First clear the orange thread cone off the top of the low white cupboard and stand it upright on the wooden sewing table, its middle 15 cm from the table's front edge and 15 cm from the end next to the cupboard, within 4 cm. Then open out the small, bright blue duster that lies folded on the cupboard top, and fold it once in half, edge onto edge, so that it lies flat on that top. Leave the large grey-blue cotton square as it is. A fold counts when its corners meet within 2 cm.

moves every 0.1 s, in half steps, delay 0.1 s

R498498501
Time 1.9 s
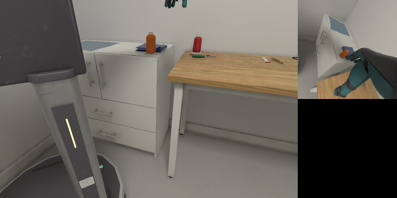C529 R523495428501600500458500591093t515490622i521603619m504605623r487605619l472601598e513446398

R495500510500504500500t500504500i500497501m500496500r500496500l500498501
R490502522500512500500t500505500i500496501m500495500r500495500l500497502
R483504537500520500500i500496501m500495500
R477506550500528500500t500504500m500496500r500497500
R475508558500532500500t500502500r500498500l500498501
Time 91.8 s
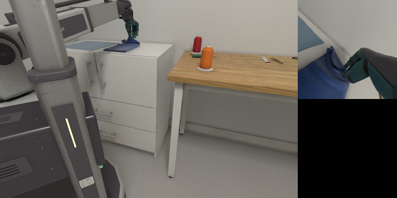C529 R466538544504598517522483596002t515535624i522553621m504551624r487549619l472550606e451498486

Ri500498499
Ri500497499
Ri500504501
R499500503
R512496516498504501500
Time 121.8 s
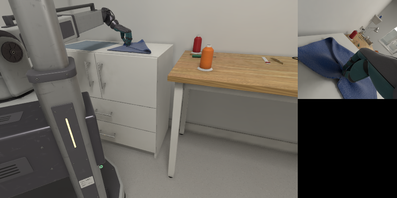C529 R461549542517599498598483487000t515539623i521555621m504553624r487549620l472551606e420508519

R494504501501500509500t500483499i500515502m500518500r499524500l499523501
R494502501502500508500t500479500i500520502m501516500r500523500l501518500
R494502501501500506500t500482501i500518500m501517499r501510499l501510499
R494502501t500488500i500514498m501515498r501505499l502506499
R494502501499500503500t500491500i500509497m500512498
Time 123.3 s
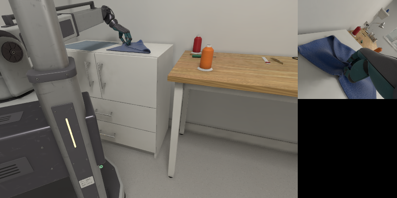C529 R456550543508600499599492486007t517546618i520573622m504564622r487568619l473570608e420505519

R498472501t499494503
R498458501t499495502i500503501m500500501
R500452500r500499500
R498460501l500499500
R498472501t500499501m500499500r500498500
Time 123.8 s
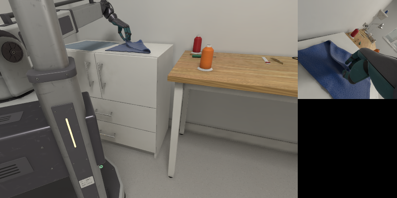C529 R456540543507600499599492486016t515539621i521577623m504564623r487566619l473568608e420496519

Ri500499500l500498500
R500496500t500489501i500491500m500504500r500502500l500502500
Rt500486501i500494500m500508500r500507500l500504500
Rt500484500i501500499m500511500r500510500l500509500
Rt500489500m500508500l500508500
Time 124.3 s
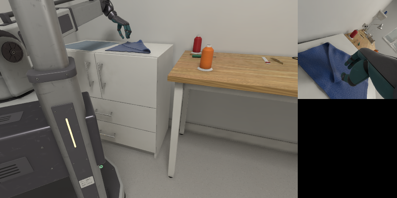C529 R456538543508600499599492486030t515526622i521571623m504570623r487571619l473571608e420495519

Ri500504500
hold
Rt499500500i499500500
R499514506500502504500t500501500i500499500m500499500
R499534510502504508500t500501500
R500542512502506508500
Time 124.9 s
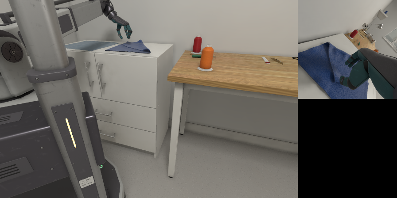C529 R456540544505600499599495485038t515521622i521574623m504574623r487575619l473577607e421497520

R499540510500504507500
R499532506500502504500
R498524504
R498514501
hold
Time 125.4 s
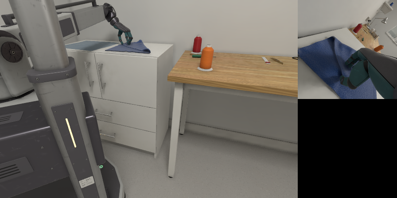C529 R456549545501600500598499483038t515521622i521574623m504574623r487575619l473577607e423502522

hold
R503500501t500501500i500497500m500499500l500499500
R506500499t500504500i500494500m500495500r500496500l500495500
R506500499499500503500t500505500i500494500
R507500500500500504500i500494500m500495500r500496500l500495500
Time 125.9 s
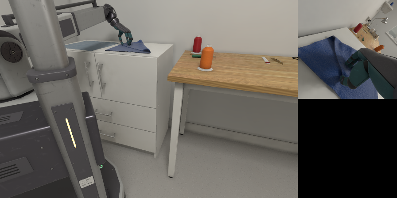C529 R457550545501600500598499483032t515523622i521570623m504571623r487573619l473574607e424503522

R507500500500500504500t500504500i500493500m500495500r500496500l500494500
R504498500500500504500t500504500i500493499m500495500r500496500l500493500
R504498500501500506500t500504500i500493499m500495500r500496500
R507500500502500508500t500505500m500495500r500496500l500495500
R509500499502500508500t500505500m500495500r500496500
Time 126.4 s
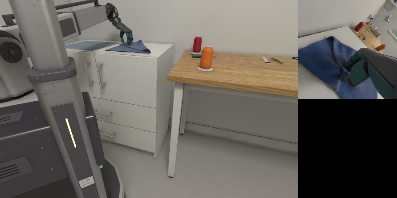C529 R458549545497600500598503483019t515528622i521562623m504564623r487568619l473566607e427502521

R506500499501500506500t500505500i500497499m500495500r500496500l500497500
R504500500501500506500t500505500i500496499m500496500r500496500l500497500
R504500500501500506500t500505500m500495500r500496500
R504500500500500504500t500506500i500502501m500495500r500496500l500497500
R504498500499500503500t500506499i500502500m500495500r500496500
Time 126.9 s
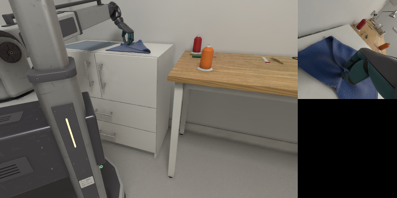C529 R460549544490599502598510483008t515534623i521557621m504556623r487561619l473560607e432500520

R503490501499500498500t500507499i500498500m500494500r500496500l500497500
R504478502498500492500t500508499i501500500m500494499r500496500l500497500
R506470501497500488500i500501500m500493499r500496500l500497500
R507468500498500485500t500503499i500499500r500496500l500496499
R506474501497500488500i500495499m500496498r500496500l500496499
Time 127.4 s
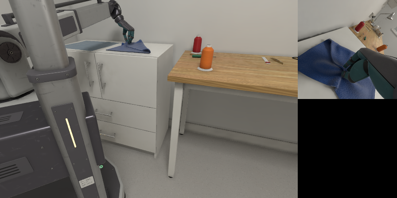C529 R462544544495600501598505483005t515537624i521559622m503553625r487555619l473556607e430497521

R502480503499500491500t500503498r500495500l500496499
R501488502500500496500i500495499r500495500l500501500
Ri500495499
Ri500495499
Ri500495499
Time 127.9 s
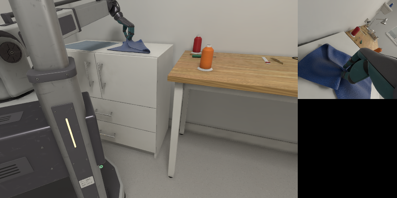C529 R463541545501600500598499483004t515535623i522555621m503552624r487548619l473554607e429495522

R498502501i499494498l500501501
R496508500499500494500t501511496i499496498m501496498l500499500
R491514501498500489500t502525490i498489496m501492496l500495499
R488518500498500485500t505536481i498483492m502488494
R490520499498500485500t505537478i498480491m502487493
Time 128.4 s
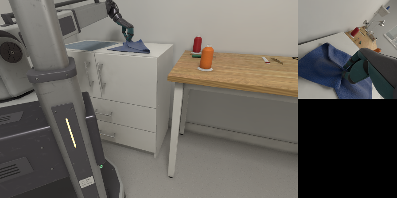C529 R462543544507600499598493483001t515538623i521554621m504552624r487548619l472551606e426499522

R490522499498500485500t505536479
R491522501496500486500
R493524500496500490500t505536479m503488494
R497524499i497479490
Rm502487494
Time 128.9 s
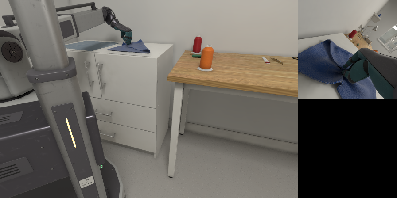C529 R461549544517598497597483483000t517540622i523554621m506552624r487548619l473550606e421507522

R498506501
hold
hold
R497502502502500503500
R494502501501500506500t502524487i499488495m499495496r500507501l498506501
R494504501502500508500t499500497i500506501m498512500r498522503l498517502
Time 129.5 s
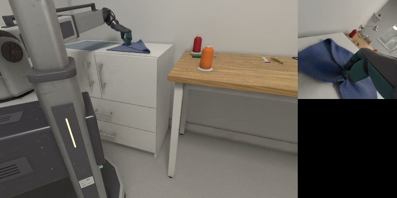C529 R461550544516599497597484483000t517539622i521554621m506551624r487548619l473550606e421507522

R494504501502500508500t498482500i500519502m499521499r500522501l499522502
R494502501501500506500t498478500i499520501m499522499r500518500l502516501
R495500503500500504500t498477501i499518501m500519499r502507499l501512499
R495500503500500504500t499484500i499511500m500513499r501506498l501507499
R494502501t500489500i500502500m500506500
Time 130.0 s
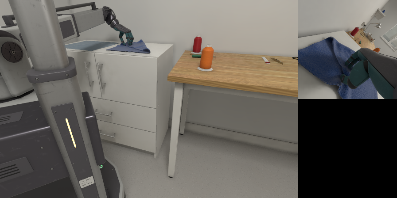C529 R459550545510599499598490483041t515520621i521577623m504576622r487572621l472574608e422506522

R494502501499500503500t500496500i500498500m500501500r500502499l501501500
R492500502t501516497i500489499m500494499r500498500l500498500
R494500501t503530493i500483498m500490499
R494502501501500502500t504534489i500482497m500489498l500498500
R494500501t503525490i500485496m500489498r500497500l500498500
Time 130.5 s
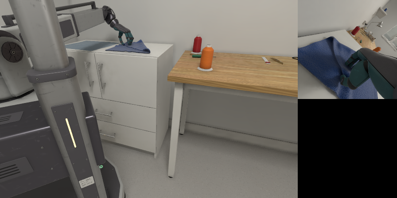C529 R458550545508600498598491483019t516535617i521566622m504573621r488573619l472575607e421505522

R492500502499500503500t500508498i500492498m500492499r500494500l500494500
Rt499496504i500496500m500496501r500492500l500491500
R496496500t498492505i500498501r500492500
R496476500t499492504r500493500l500494500
R497456502t499494503m500499501r500495500l500495500
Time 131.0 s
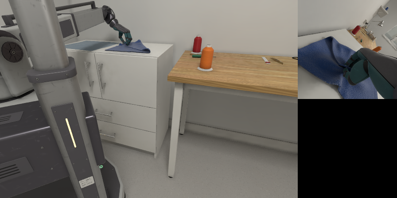C529 R456550545507600498598493483006t517542617i521561622m504564621r488565619l472567607e421505522

R498452501t499495502r500496500
R500458500t499496502i500501501
R500476500t500497501l501498500
Rt500497501r500499500
Rt500495501i500504500m500502500r500507500l500506500
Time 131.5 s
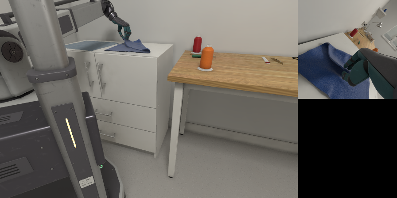C529 R456540545507600498598493483014t515534621i521562623m504563622r488559619l472561607e421496522

Rt500493501i500507500m500506500r500508500l500511500
Rt500490501i500511501m500509501r500512500l500511500
Rt500490501i500511500m500510501r500511500l501508500
Rt500493500
Rm500503500l500504500
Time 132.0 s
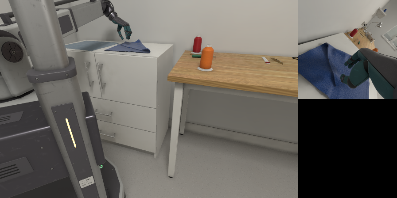C529 R456540545507600498598493483036t515522622i521574624m504573623r488573620l473573608e421496522

Rl499503500
Ri500501499r500501500
Ri500501499
Ri500500499l500501500
R499506506502502503500i500499499
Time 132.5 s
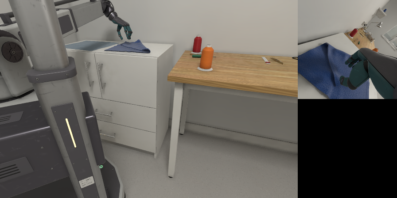C529 R456540545507600498598493483040t515520622i521576624m504575623r488576619l472577607e421496522

R498520513502506508500
R499530514503506512500
R499532514503506512500
R499530510501506509500
R499526506
